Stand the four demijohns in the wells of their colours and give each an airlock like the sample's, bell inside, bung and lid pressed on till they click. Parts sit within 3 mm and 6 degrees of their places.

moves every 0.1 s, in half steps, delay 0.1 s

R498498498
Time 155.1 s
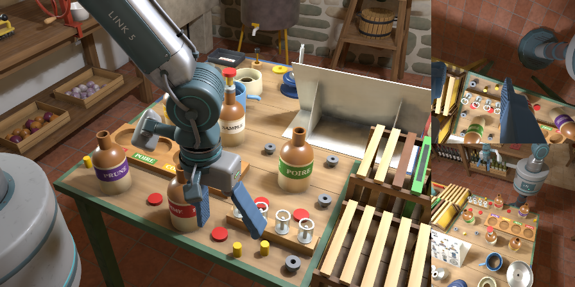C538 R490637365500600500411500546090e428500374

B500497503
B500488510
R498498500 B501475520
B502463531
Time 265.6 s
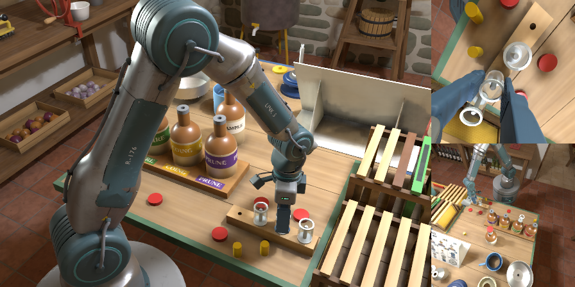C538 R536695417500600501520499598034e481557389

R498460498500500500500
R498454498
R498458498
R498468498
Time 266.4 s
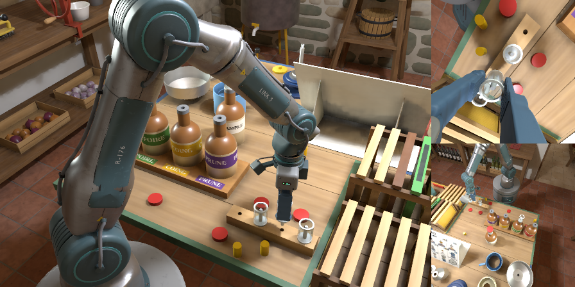C538 R536684417500600500520500598034e475553385

hold
hold
R498478500
R496456504500498500500
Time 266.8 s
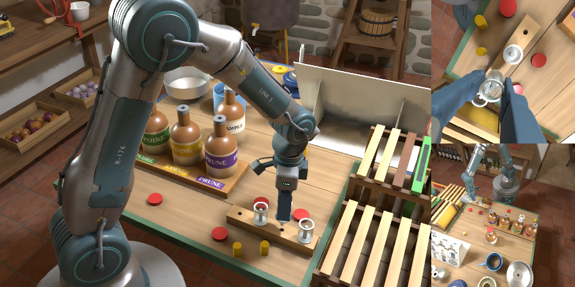C538 R536684417500600500520500598034e475553385

R490430515500494500500
R481414528500492500500
R473412547500492500500
R464420562500492502500
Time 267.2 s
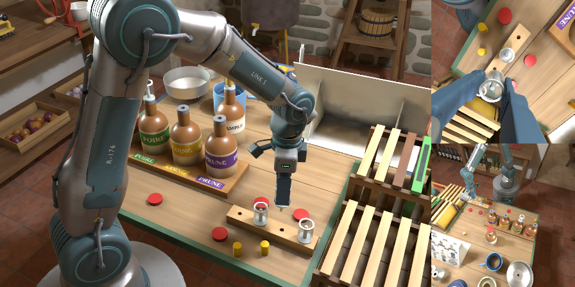C538 R535673419500600500517500598034e467550382

R460432577500490502500
R457442583500490502500
R453452588502490500500
R451456588502490500500
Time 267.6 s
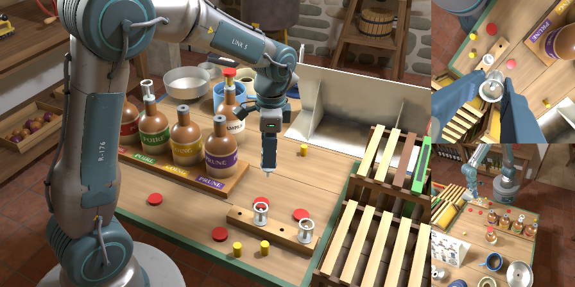C538 R526655436500600499510501600034e459548384

R451458588502490502500
R451458590502490502500
R452460592502490502500
R451460590500492502500
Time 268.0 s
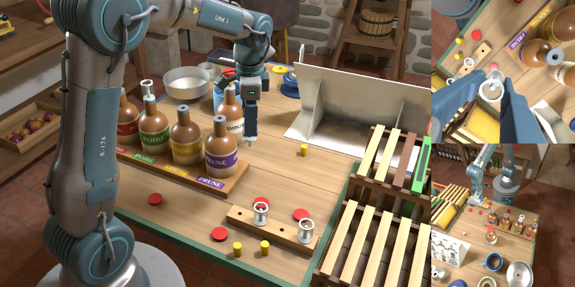C538 R516646456501600500502500600034e456548389

R453464588500492502500
R455468583502492500500
R463482566502494500500
R474492543502496502500
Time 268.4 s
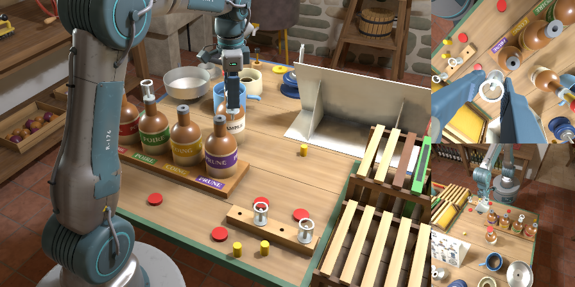C538 R506639475501600499496501600034e456551397

R486498520
R494498505
hold
hold
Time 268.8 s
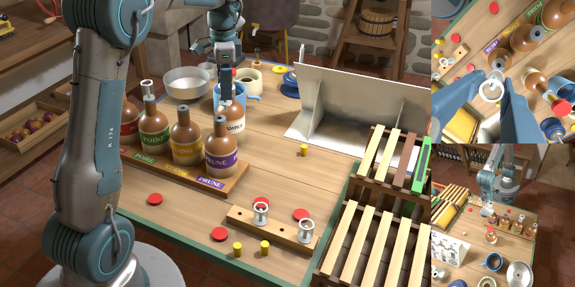C538 R502638481500600500494500600034e456552401

R488508497
R475516497
R475516495
R483514496
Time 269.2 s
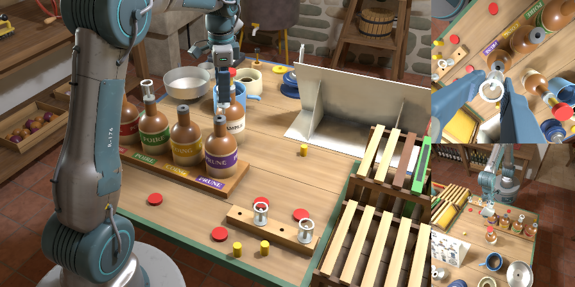C538 R500640481500600500494500600034e455552400

R492514497
R496516498
R498520498
R498524498
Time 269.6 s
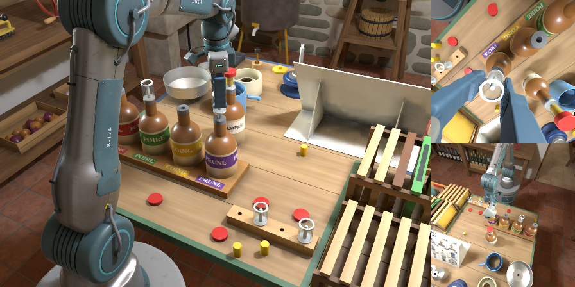C538 R498644481500600500494500600034e455552401

R500526498
R500524498
R500514498
R500504498
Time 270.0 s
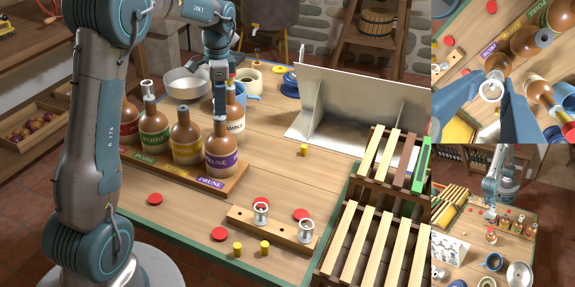C538 R498649481499600500494500600034e456552402

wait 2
R500500498
R500498498500500500515
R500498498500500500514
hold
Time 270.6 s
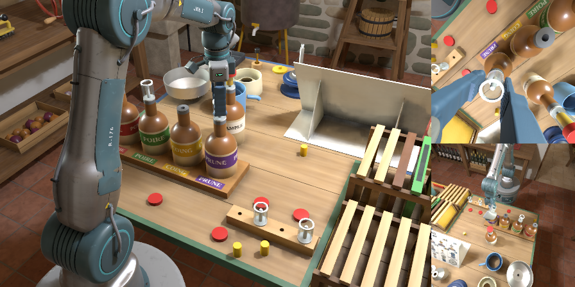C538 R498650481500600500495500600034e456552402

hold
hold
hold
R498492498
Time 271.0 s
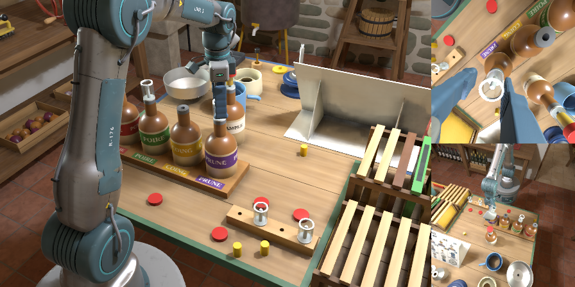C538 R498650481500600500494500600048e456552402

R498476498
R498456498
R500434496
R507426487
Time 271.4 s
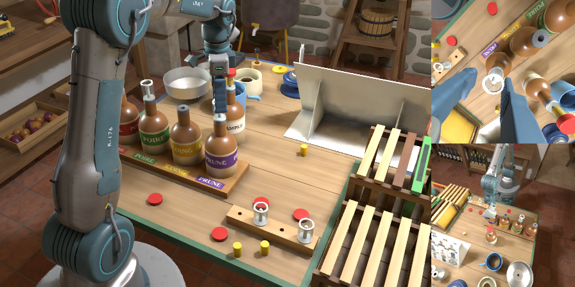C538 R498644481500600500494500600048e455552401

R524446461
R541480435
R554510420
R557530415500500498500
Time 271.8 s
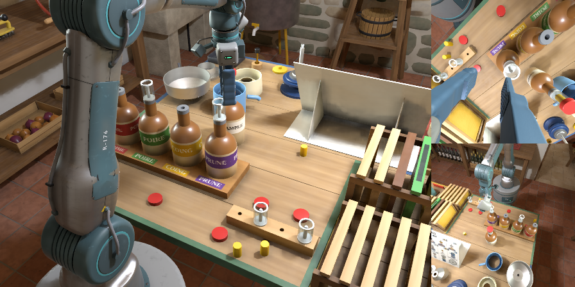C538 R504635473500600500494500600048e454549395

R557540413500500498500
R555546414
R555548416
R555546416
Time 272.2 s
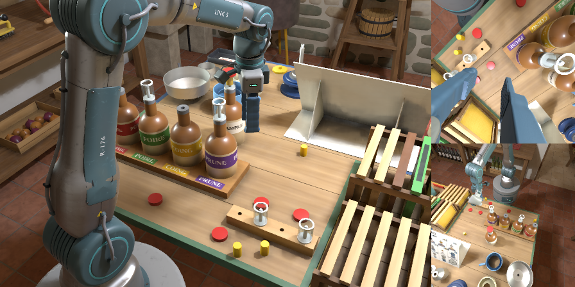C538 R518645453500600501494499600048e456548388

R555546416
R555546414
R555548416
R555550416
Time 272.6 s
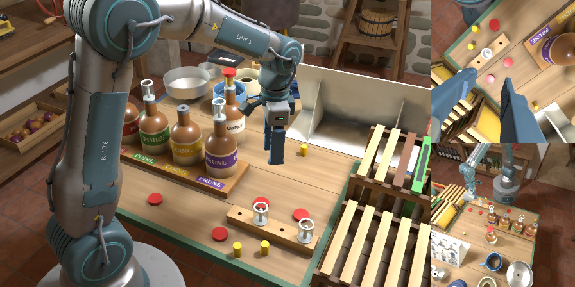C538 R531656435499600501494499600048e461548384

R556552418
R554556420
R546564427
R540568437
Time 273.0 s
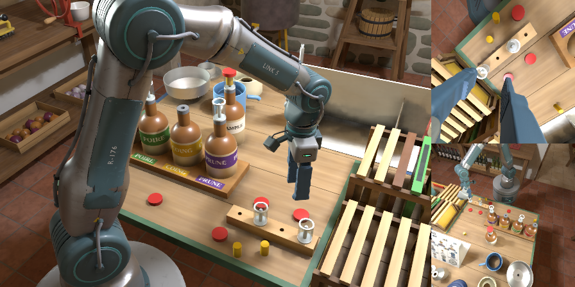C538 R543668417499600501494499600048e470551382

R526560459
R512546479
R503524492
hold
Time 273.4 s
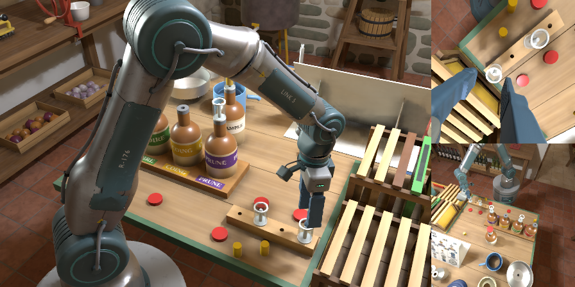C538 R548680410499600500494500600048e479555382

hold
R498498500
hold
hold
R498510498
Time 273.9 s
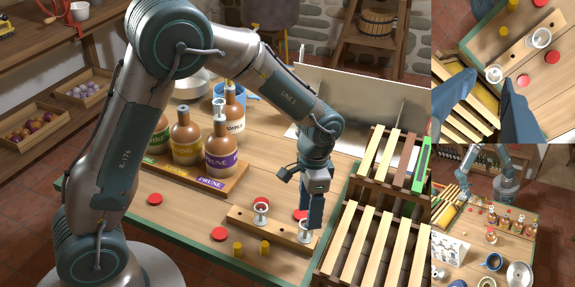C538 R548681410500600500494500600048e480555383

R496524496
R496536496
R498542498
R498542498
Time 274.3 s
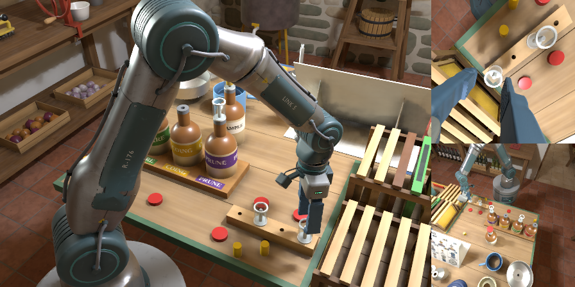C538 R548685410500600500494500600048e482557384

R498536498
R498524498
R498514498500500500481
R498506496
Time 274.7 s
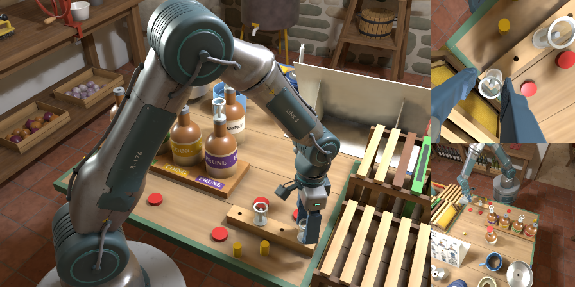C538 R548694410500600500494500600048e487560386

R497500494
hold
hold
R500496498500500500490
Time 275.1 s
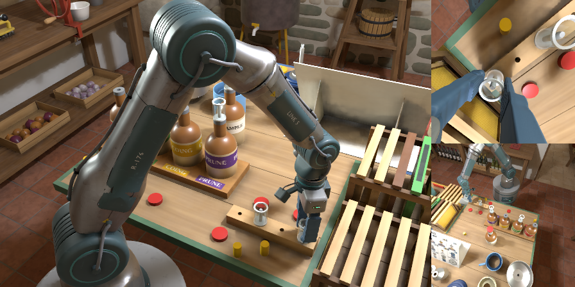C538 R548695409500600500494500600035e488560386

hold
R498496498
R498488500
R498474500
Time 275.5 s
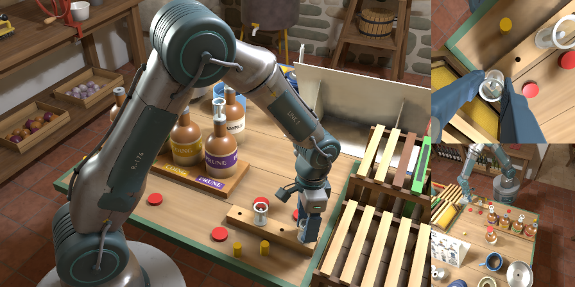C538 R548695409500600500494500600035e488560386

R498460498
R498452498
R498456498
R498468498
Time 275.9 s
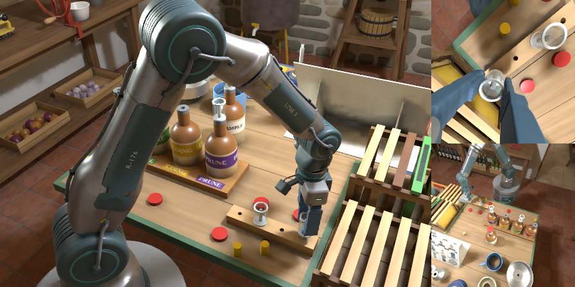C538 R548688409500600500494500600035e483557384

hold
R500494498
hold
hold
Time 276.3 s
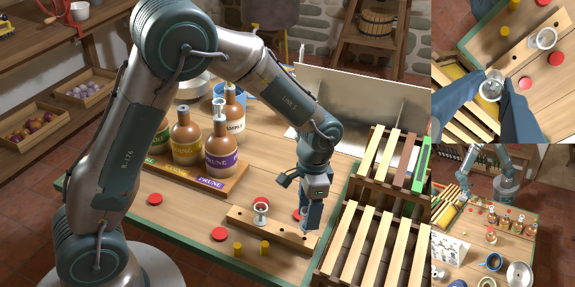C538 R548684409500600500494500600035e481556383

R492480501500498498500
R483460506500496498500
R460446518500492500500
R441442528500490502500
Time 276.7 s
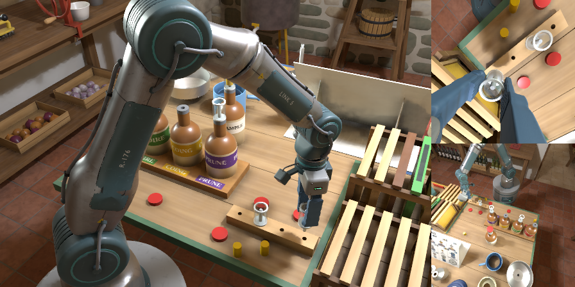C538 R547681410500600500493500600035e478554382

R423444536500488500500
R414452541502486500500
R408460544500486502500
R408464544500486504500
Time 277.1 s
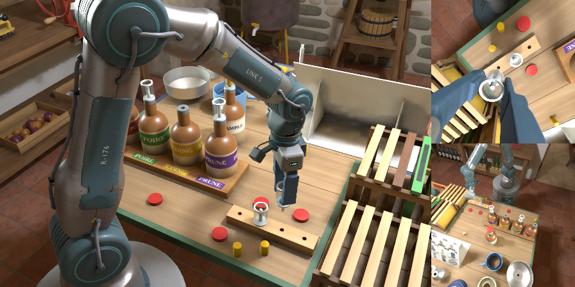C538 R531669418502600500484500599035e463548380

R408468544500484502500
R406468546502484502500
R409466552502484502500
R414466558500484502500
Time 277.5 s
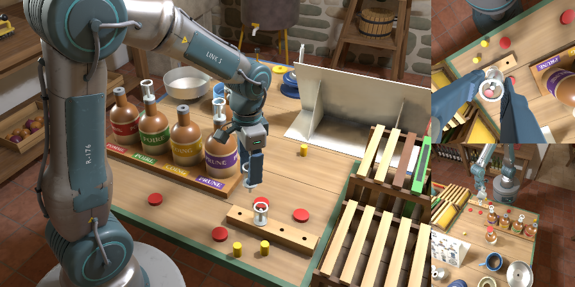C538 R512662428501600500473501596035e450545377

R420466563500484504500
R427466570500484504500
R436466577502482502500
R443466585502482502500
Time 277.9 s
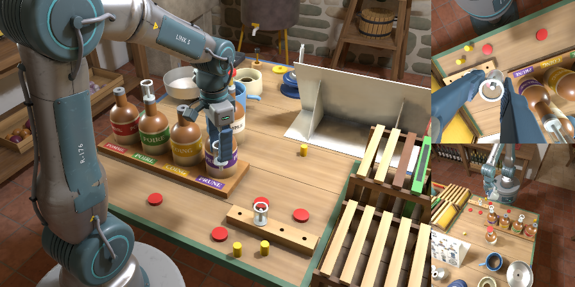C538 R494654441501600499461501592035e444544376

R449466590502484502500
R458466593500484502500
R464466594500484502500
R468468598502484502500
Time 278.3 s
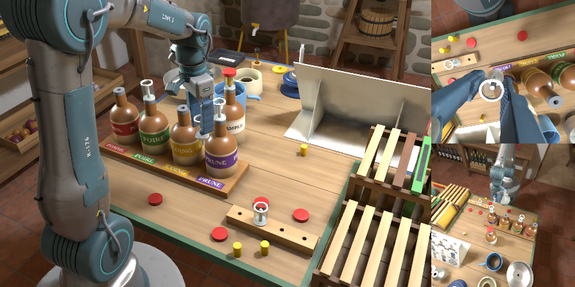C538 R483647461501600499450501587035e444545383

R470468598502486502500
R470468598502486502500
R470472596502486500500
R471478588502488500500
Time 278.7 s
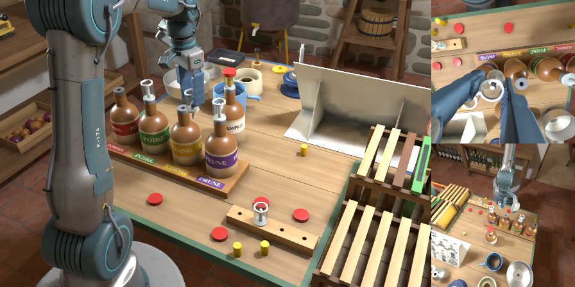C538 R478641479501600499442501581035e446549396

R479488569502492502500
R487498546502494502500
R492500521
hold
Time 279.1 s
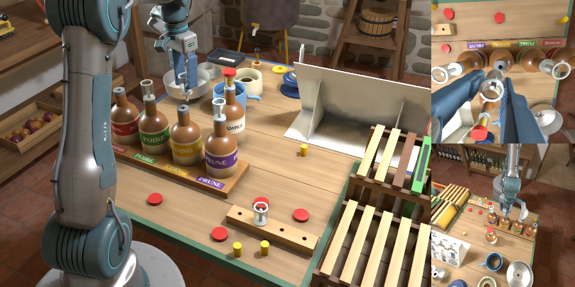C538 R472638497500600499435501576035e447553408

hold
hold
hold
hold
R491506491
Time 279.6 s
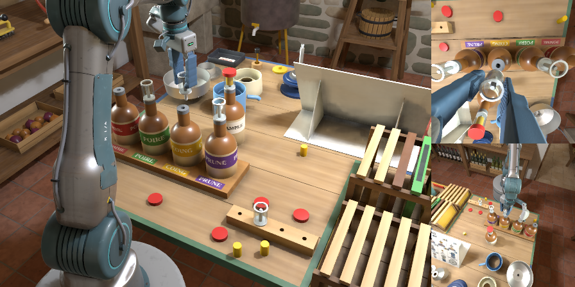C538 R472638498500600500435500576035e447554408

R484516484
R484516484
R489514487
R493514493
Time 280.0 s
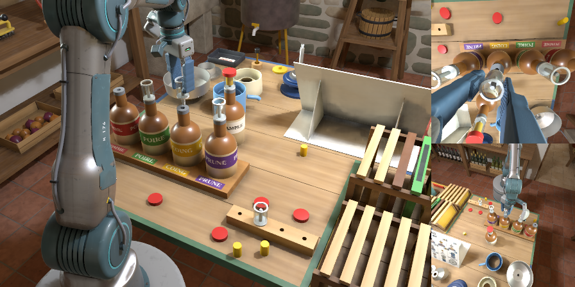C538 R470641496500600500435500576035e446553407

R498516498
R500520498
R500524498
R500526498
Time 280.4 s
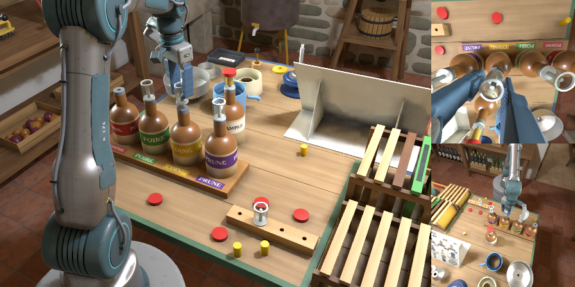C538 R469646495500600500435500576035e446553407

R500526498
R500516498
hold
hold
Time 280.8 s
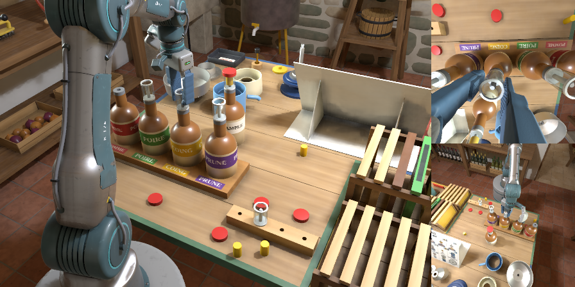C538 R469650495500600500435500576035e446554409

R500502498
R500500498500500500514
R500498498500500500513
hold
hold
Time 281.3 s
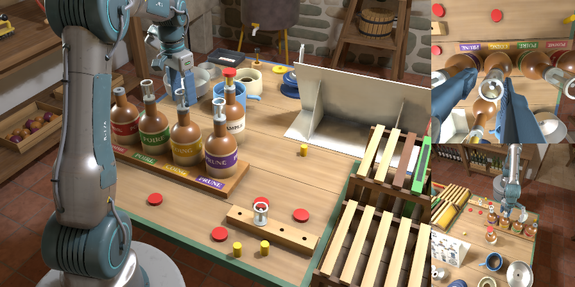C538 R469650496500600500435500576048e446554409

R498494496
R498480498
R498460498
R498436496
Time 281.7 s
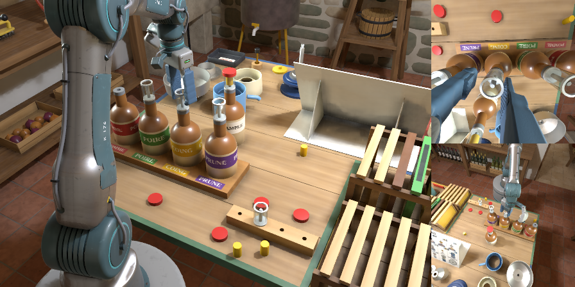C538 R469648496500600500435500576048e446553408

R501426490
R508440465
R520468440
R525496419
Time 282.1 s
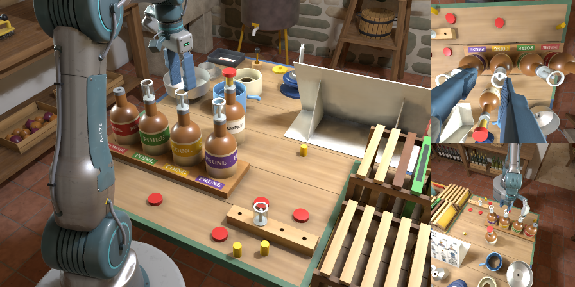C538 R470636492500600500435500576048e445551402

R530520408
R532534406
R532540408
R537544410
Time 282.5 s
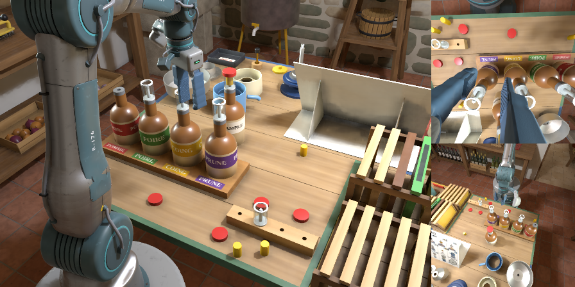C538 R477640472500600501435499576048e444546389

R541544413
R547544416
R552542420
R558542423
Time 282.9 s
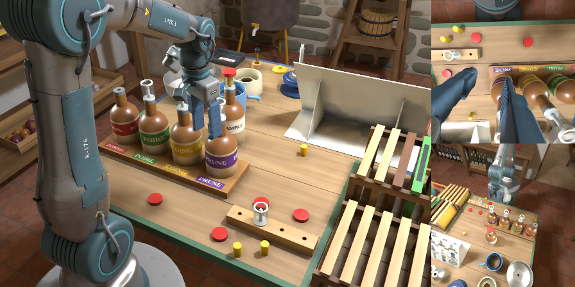C538 R485649455499600501435499576048e444544380

R563544427
R567544432
R570544436
R570548438
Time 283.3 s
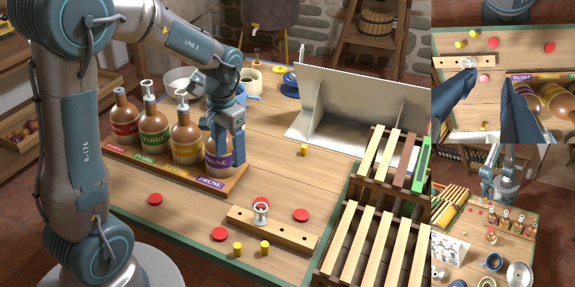C538 R499659440499600501435499576048e447544378

R570552442
R563558449
R552562456
R531556473
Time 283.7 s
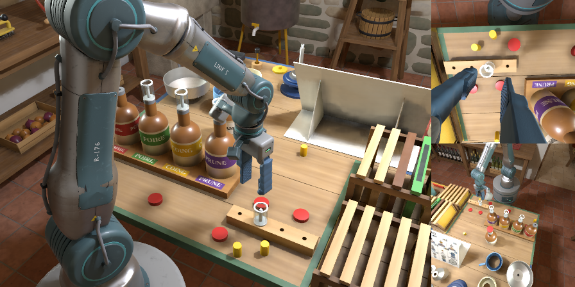C538 R514671428499600500435499576048e456547381

R515542486500500496500
R504522496
hold
hold
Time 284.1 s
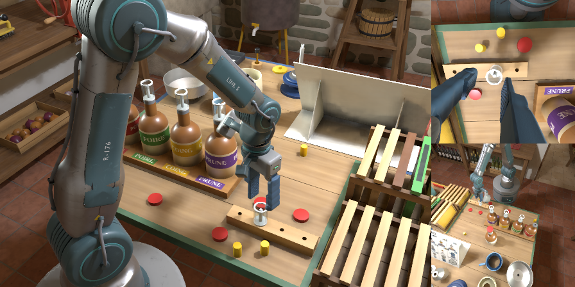C538 R519681424500600500435500576048e463549385

hold
R500510500
R500522500
R500534500
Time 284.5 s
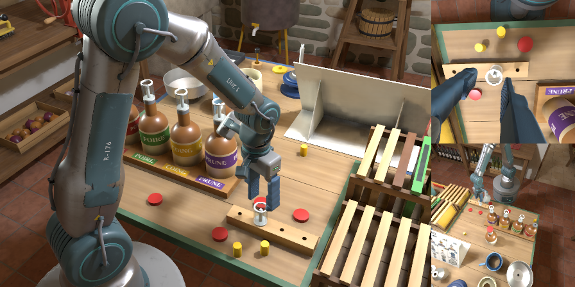C538 R519682424501600500435500576048e464549385

R500542498
R498542498
R498536498
R498524498
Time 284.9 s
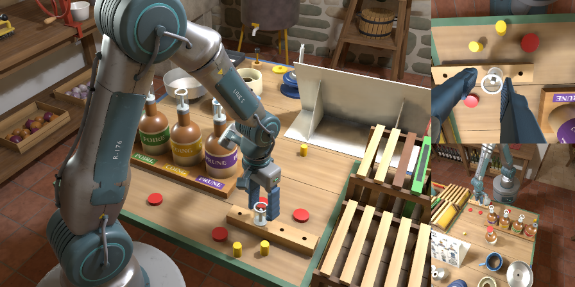C538 R519692424500600500435500576048e470552389

R498512498500500500481
R498504496
R500500496
hold
